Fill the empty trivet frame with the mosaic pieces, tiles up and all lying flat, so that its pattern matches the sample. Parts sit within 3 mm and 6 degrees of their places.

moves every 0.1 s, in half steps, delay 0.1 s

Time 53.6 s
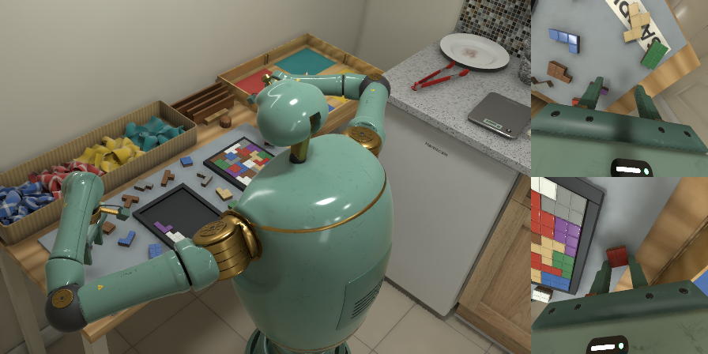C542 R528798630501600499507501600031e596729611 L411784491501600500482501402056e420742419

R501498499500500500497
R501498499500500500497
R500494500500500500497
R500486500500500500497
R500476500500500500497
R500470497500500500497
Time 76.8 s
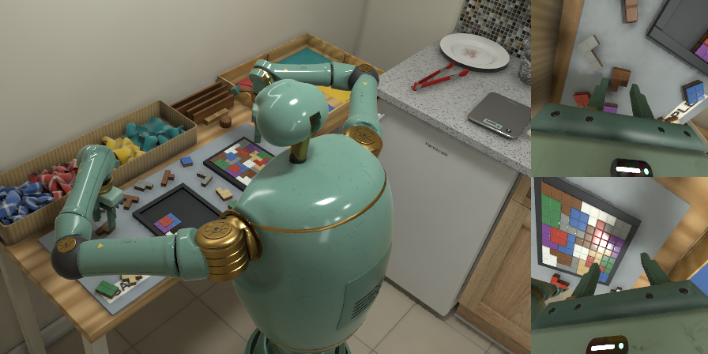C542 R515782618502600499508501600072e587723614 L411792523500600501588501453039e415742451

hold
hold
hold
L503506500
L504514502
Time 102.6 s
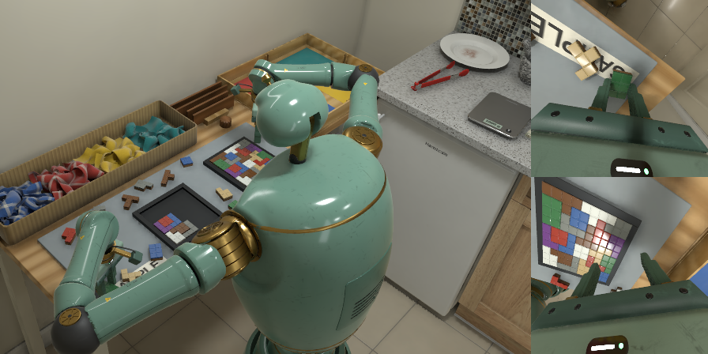C542 R515782618502600499508501600072e587723614 L422797474502600501460501408031e429734402

L501500499500500500500
L501496499
L500490500500500500497
L500482500500500500497
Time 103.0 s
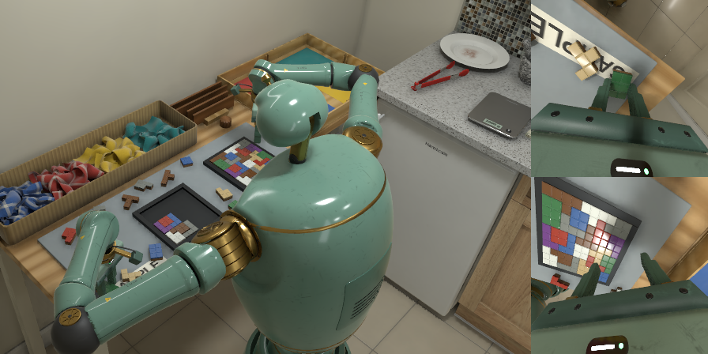C542 R515782618502600499508501600072e587723614 L422797474502600501460501408031e429734401

L501474499500500500497
L504470507500502500497
L506470522500504500497
L512474540500506500497
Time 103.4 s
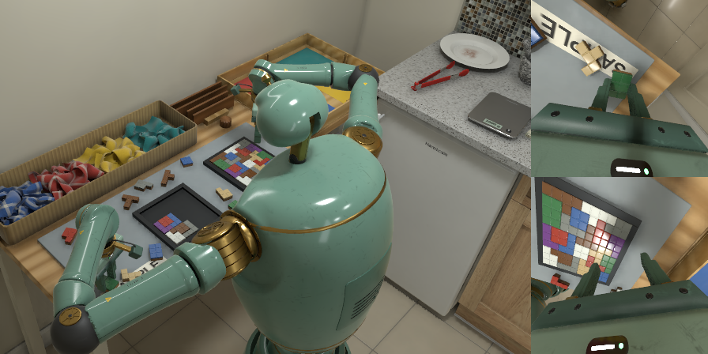C542 R515782618502600499508501600072e587723614 L422792475502600501459501409031e429733402

L517478560500508500497
L523482576500512500497
L528490588500514500500
L529494592500514500500
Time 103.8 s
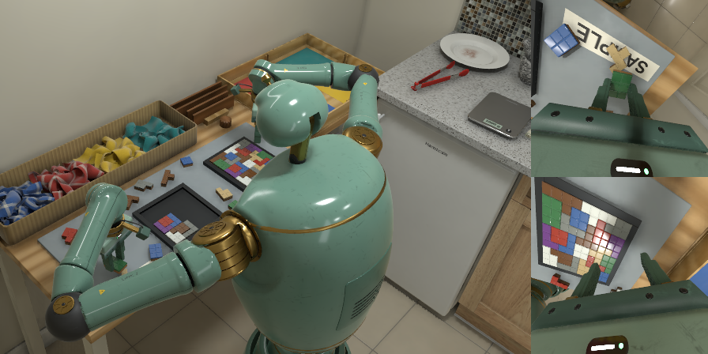C542 R515782618502600499508501600072e587723614 L426787489502600501453501412031e422740413

L529496595500514500500
L529496595501514501500
L527498594503514500500
L528498591503514500500
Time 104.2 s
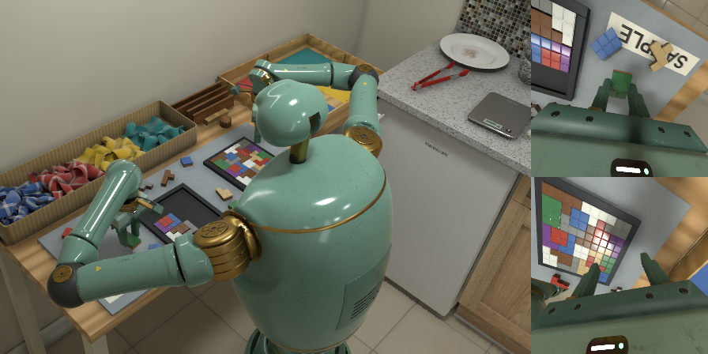C542 R515782618502600499508501600072e587723614 L433787511502600500443501418031e416746441

L528502591501514499500
L526504586501514501500
L524504581501514501500
L520506568503510500497
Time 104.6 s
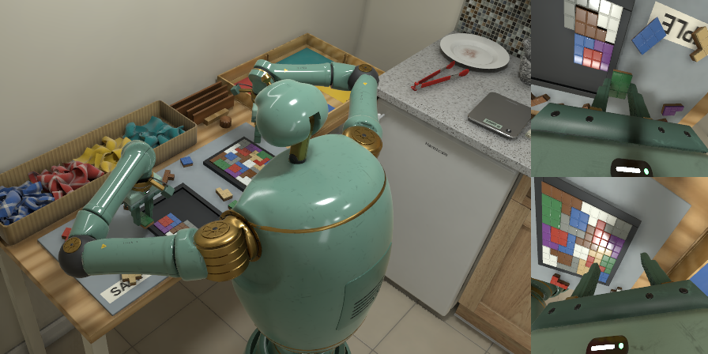C542 R515782618502600499508501600072e587723614 L438788529502600499435501424031e417748461

L517510552501508499497e517520549
L512514532501504499497
L505514514503502500500
L501512501
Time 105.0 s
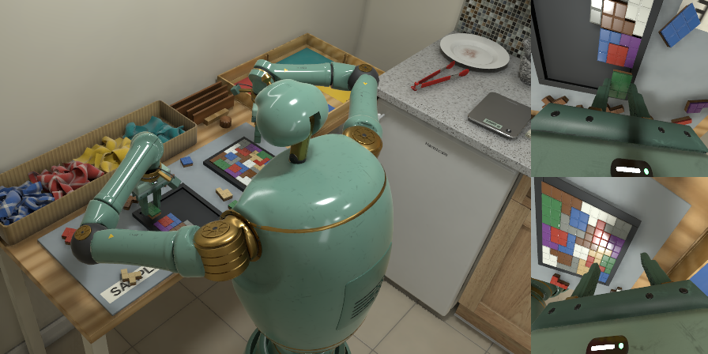C542 R515782618502600499508501600072e587723614 L441790537502600500432501426031e420750468

L500508497501500501497
hold
hold
L500500500500500500497
L500500500500500500497
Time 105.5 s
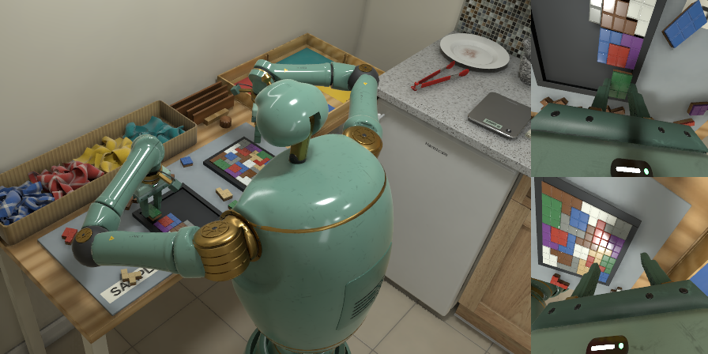C542 R515782618502600499508501600072e587723614 L441792537502600501432502426031e420752468

L500498500500500500497
L501500499500500500497
L500504497500500500497
L502510496500500500497
L502512496500500500497
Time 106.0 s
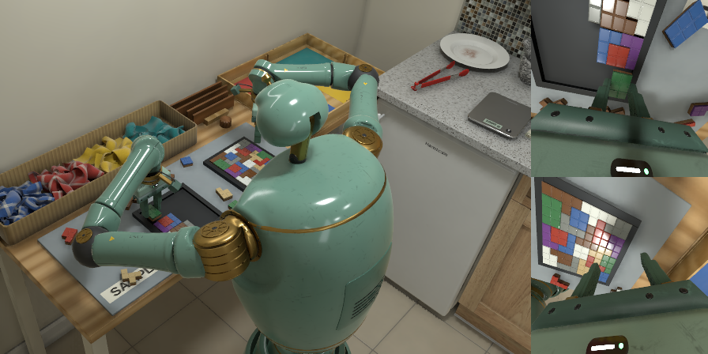C542 R515782618502600499508501600072e587723614 L441792537502600500432502426031e420752468

L502512496500500500497
L500510497500500500497
L501508499500500500497
L501506499500500500497
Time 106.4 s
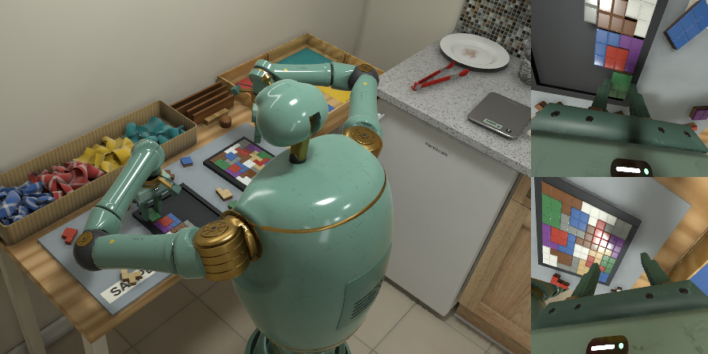C542 R515782618502600499508501600072e587723614 L441795536502600500432501426031e421755467

L502504496500500500497
L502502496
L503500497
L503500497
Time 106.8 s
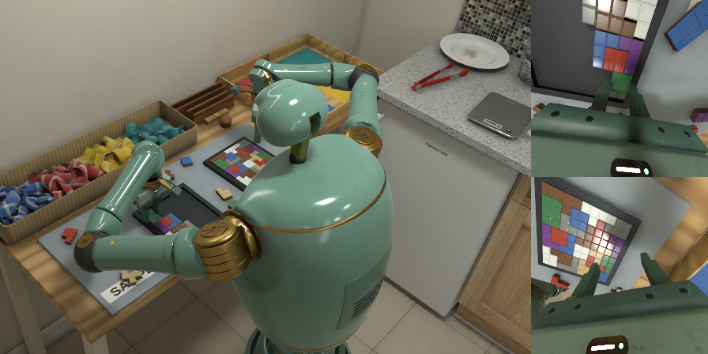C542 R515782618502600499508501600072e587723614 L441796536502600500432501426031e421755467

L504498496
hold
L503498497
hold
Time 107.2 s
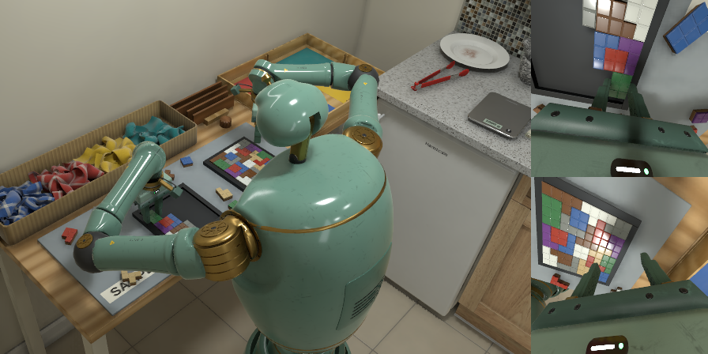C542 R515782618502600499508501600072e587723614 L442796536502600500432501426031e421755466

hold
hold
L500500500500500500515
L500500500500500500508
L501500499500500500497
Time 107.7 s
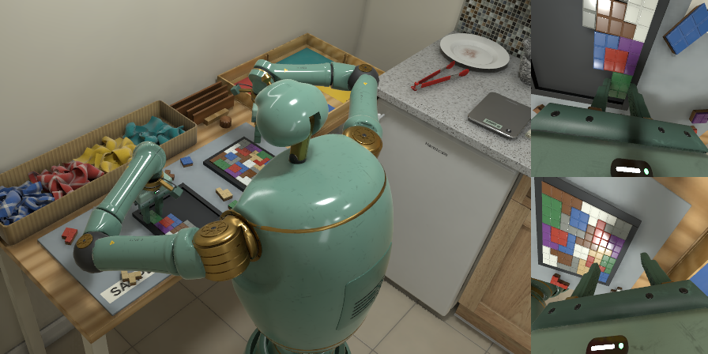C542 R515782618502600499508501600072e587723614 L442796536502600500432501426045e421755466

hold
L500498497500500500496
hold
hold
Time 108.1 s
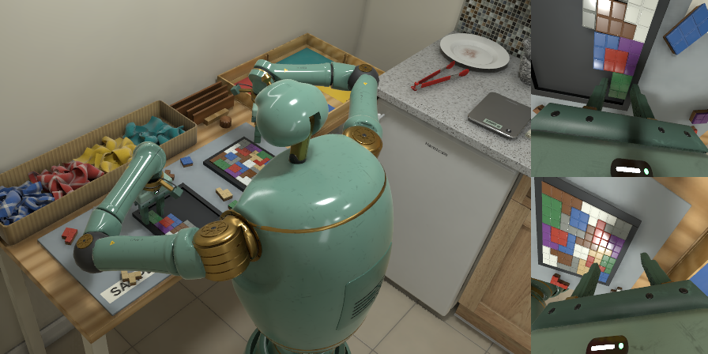C542 R515782618502600499508501600072e587723614 L442796535502600500432501426038e421755466

L501494499
L501490499
L500484500
L500484500
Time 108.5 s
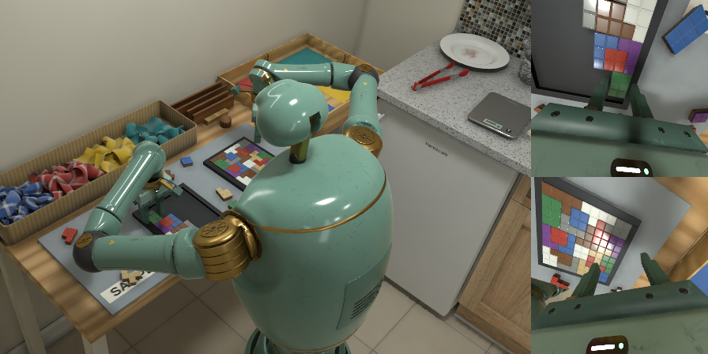C542 R515782618502600499508501600072e587723614 L442795535502600500432501426038e421754466

L501484499
L501490499
hold
hold
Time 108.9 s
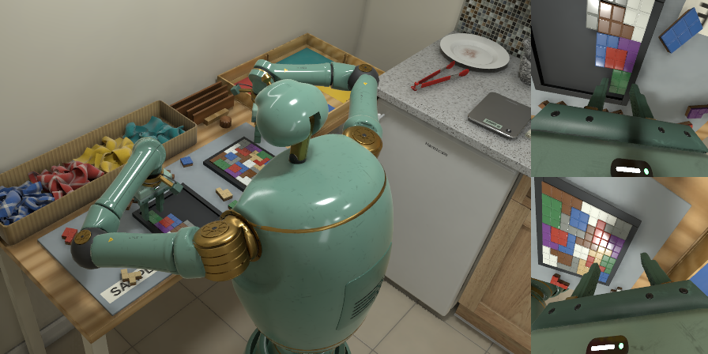C542 R515782618502600499508501600072e587723614 L442792535502600500432501426038e420752467

L492490500500494500518
L483480499500488500500
L472478501500480500500
L463484501500474500500
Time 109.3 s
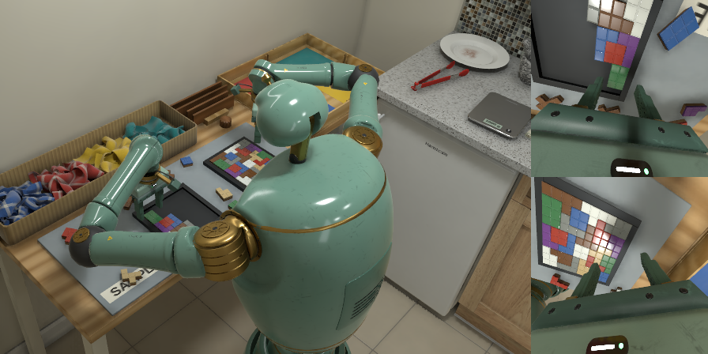C542 R515782618502600499508501600072e587723614 L439790535502600500437501423056e419750466

L456490502500468500500
L452492503500464500500
L450494504500464500500
L450496504501464501500
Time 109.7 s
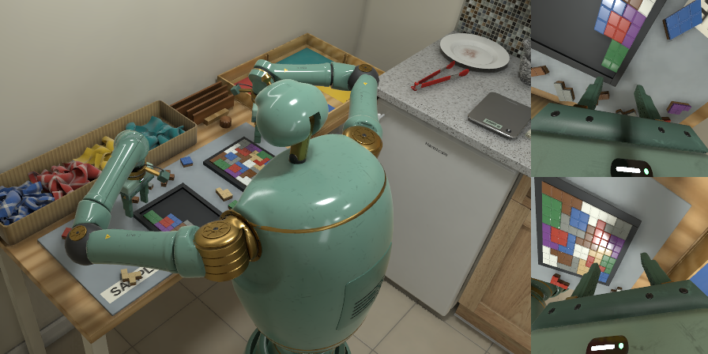C542 R515782618502600499508501600072e587723614 L428788536502600500460501409056e418746465

L452498503501464501500e500500497
L450498502500464500500
L452500503500464500500
L449500503501464501500
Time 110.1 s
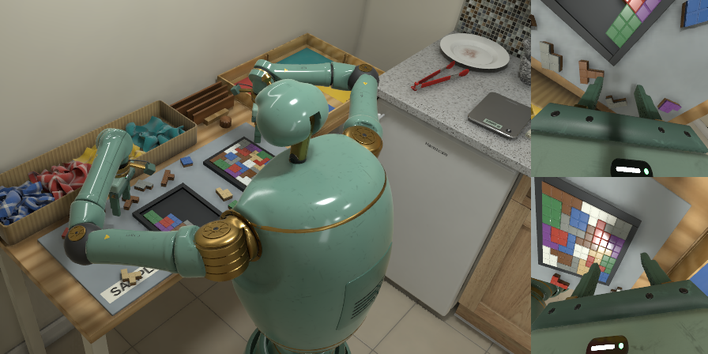C542 R515782618502600499508501600072e587722614 L418788537502600501485501401056e417745464

L449502503500464503500
L449502503499464501500
L453506502500466500500
L459510499501470501500
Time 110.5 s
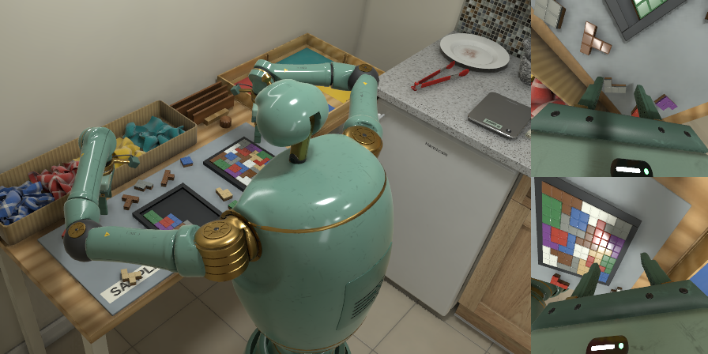C542 R515782618502600499508501600072e587722614 L407789537502600501511501401056e417744466

L469514498501476501500
L479516500500484500500
L490514501500492500500
L497512500
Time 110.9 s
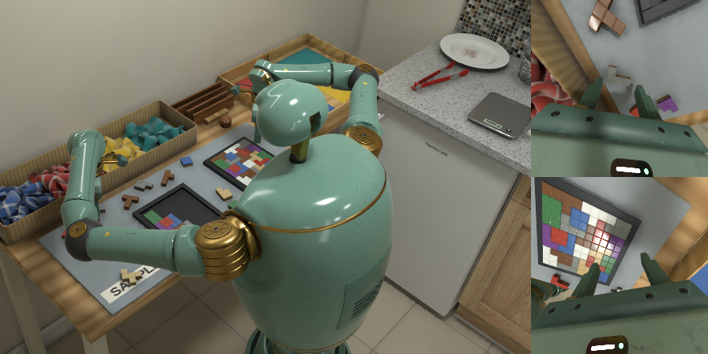C542 R515782618502600499508501600072e587722614 L402792537502600501523501403056e418745466

L500510500
L500506500
hold
L501500499
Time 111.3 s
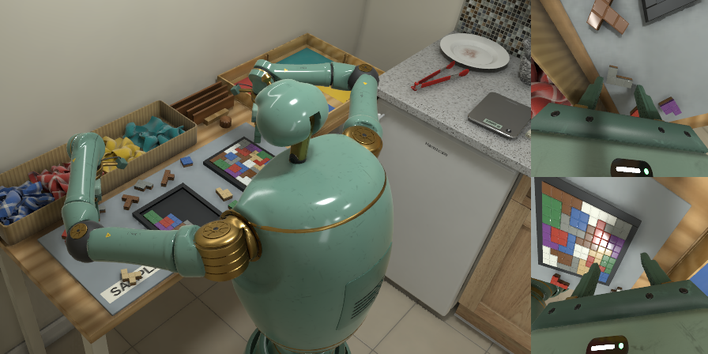C542 R515782618502600499508501600072e587722614 L402793537501600501524501403056e418746466

hold
hold
L500504500
L499510501
L499512501
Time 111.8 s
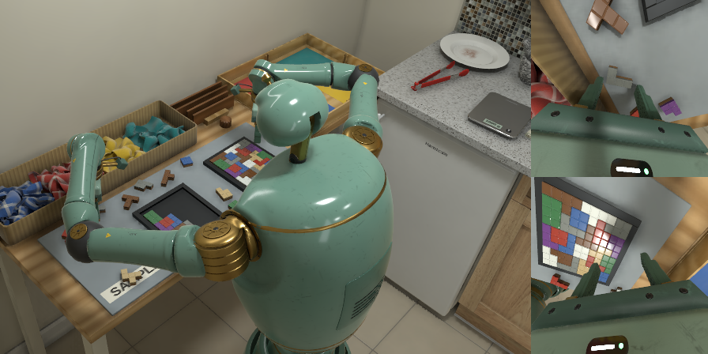C542 R515782618502600499508501600072e587722614 L402794537501600501524501403056e418747467

L499512499
L500510497
L500508500
L500504500
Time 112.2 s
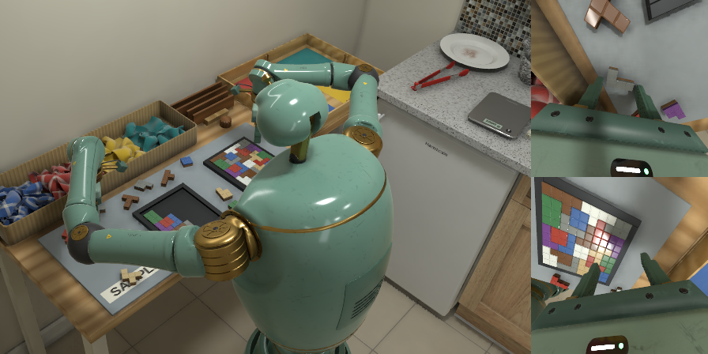C542 R515782618502600499508501600072e587722614 L401797537501600501524501403056e419748467

hold
hold
hold
L500498500500498500497
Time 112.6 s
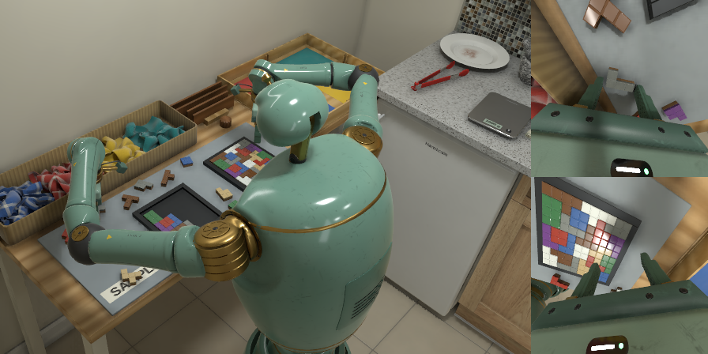C542 R515782618502600499508501600072e587722614 L401797537501600501524501403056e419748467

L500498500500498500497
L501498499500500500497
hold
L501500499500500500497
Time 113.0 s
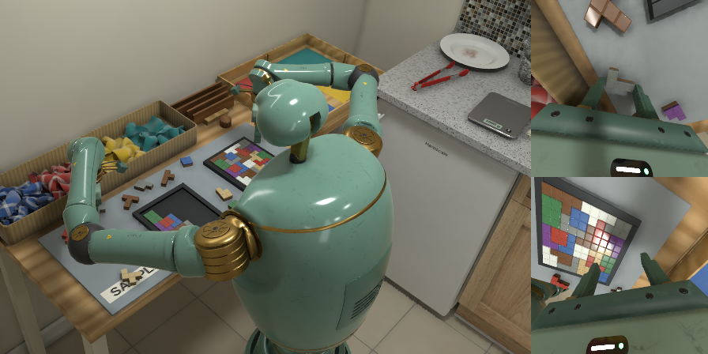C542 R515782618502600499508501600072e587722614 L401797537501600501524501403050e419748467

hold
L500498500500500500497
L500498500
L500498500501500501497
L501500499501500501497
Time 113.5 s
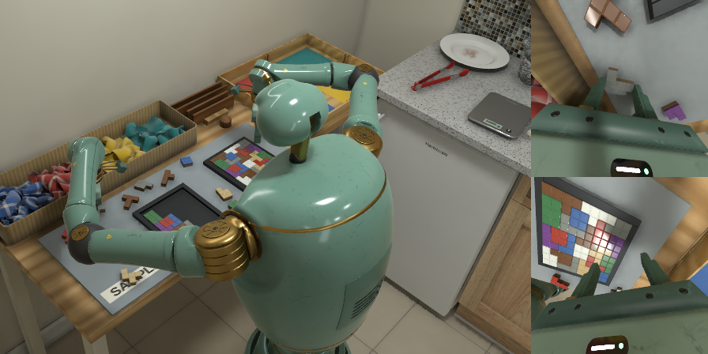C542 R515782618502600499508501600072e587722614 L401797537501600501524501403047e419748467

L501500499500500500497
L501498499500500500497
L500498500500500500497
L500500500500500500497
L501498499500500500497
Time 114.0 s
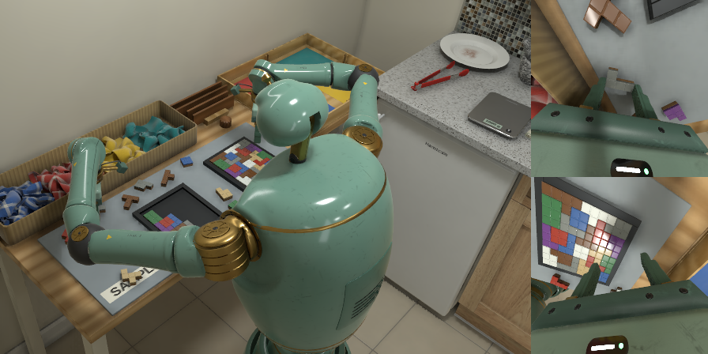C542 R515782618502600499508501600072e587722614 L401797537501600502524501403047e419748466

L501492499500500500497
L501484499500500500497
L499476499500500500497
L500472497
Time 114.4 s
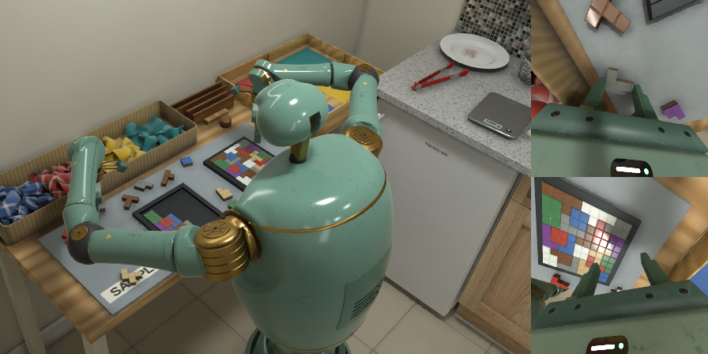C542 R515782618502600499508501600072e587722614 L401795537501600502524501403047e418747466

L507472499500494500500
L511472501500486500497
L517476501500478500497
L523480501500472500497
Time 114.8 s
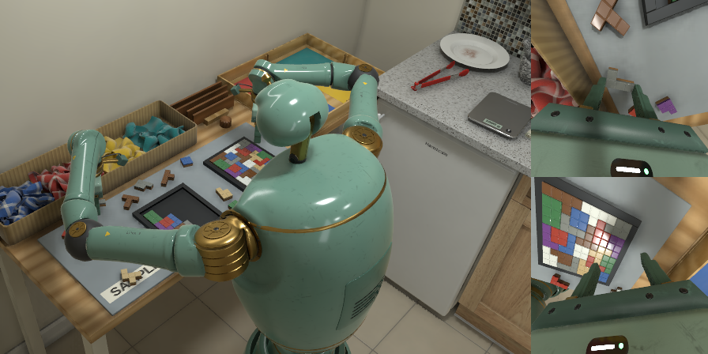C542 R515782618502600499508501600072e587722614 L402790537501600502528501404047e418744466

L528486502500468500497
L530490500499464499497
L533494500499462499497
L533498500500462500500
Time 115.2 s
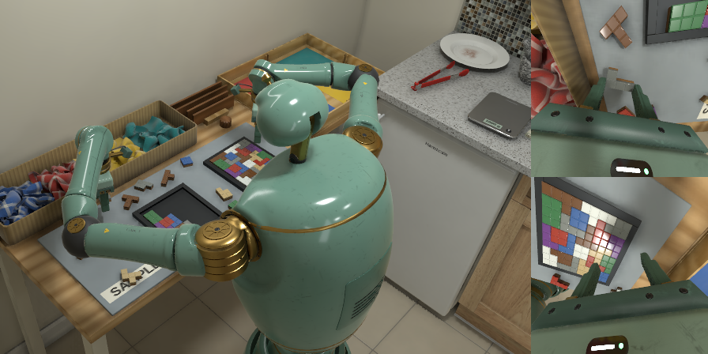C542 R515782618502600499508501600072e587722614 L407787537500600502549501413047e417741466

L533500500500462500497
L531500502500462500497
L532498503500462500500
L533498500501462499500
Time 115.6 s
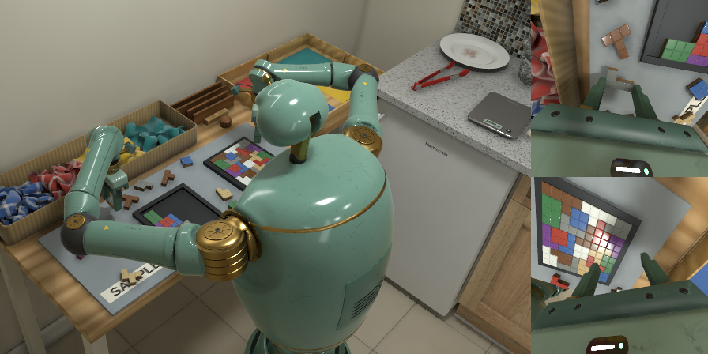C542 R515782618502600499508501600072e587722614 L415787537499600501574501433047e416739466

L531498502501462499500
L531498502499462499500
L531498502499462499500
L531498502500462500500
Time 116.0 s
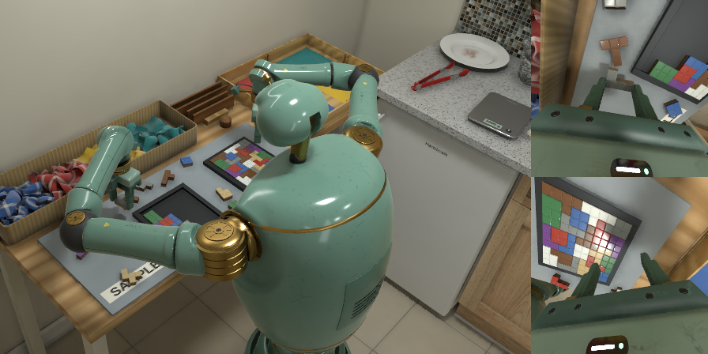C542 R515782618502600499508501600072e587722614 L421787537499600502588501453047e416737466

L533500500500462500500
L533498500500462500500
L531498502500462500500
L531498502500462500500
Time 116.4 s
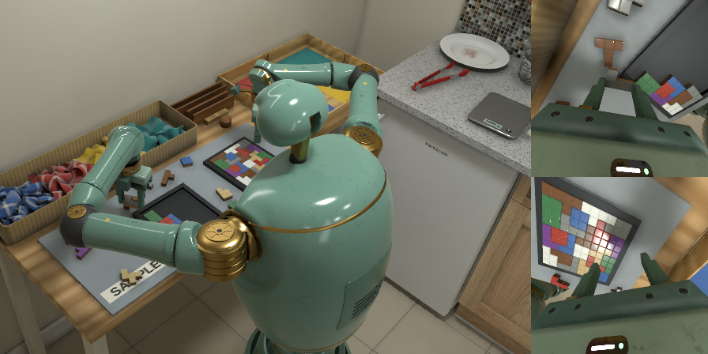C542 R515782618502600499508501600072e587722614 L428787538499600501598501479047e416734467

L533498500500462500500e501496507
L534498499501462499500
L534500499501462499500
L530500500500462500500
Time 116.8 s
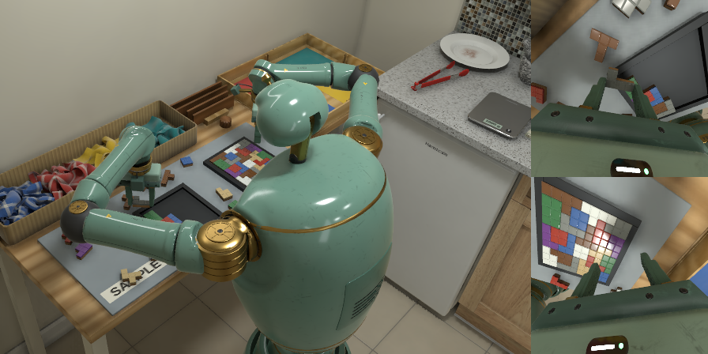C542 R515782618502600499508501600072e587723614 L435787538498600501600501507047e416733469

L530498500499462499500
L531498502499462499500
L531498502500462500500
L531498502500462500500
